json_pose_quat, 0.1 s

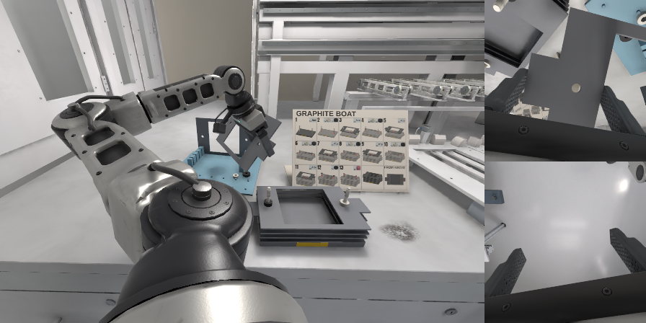R 160 -554 1023, 0 0 -100, 0 100 0, 110. L 237 601 1032, 46 14 -88, -22 97 4, 92. Base. Head 77 28. Camera 61 89 1260, 20 86 -47, 97 -23 0
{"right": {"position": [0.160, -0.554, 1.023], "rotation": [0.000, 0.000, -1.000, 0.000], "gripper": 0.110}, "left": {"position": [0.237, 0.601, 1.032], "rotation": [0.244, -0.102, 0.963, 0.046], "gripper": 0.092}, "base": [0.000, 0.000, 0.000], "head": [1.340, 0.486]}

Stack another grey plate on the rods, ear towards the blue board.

{"left": {"position": [0.225, 0.574, 1.028], "rotation": [0.194, -0.001, 0.980, 0.036], "gripper": 0.082}, "head": [1.338, 0.486]}
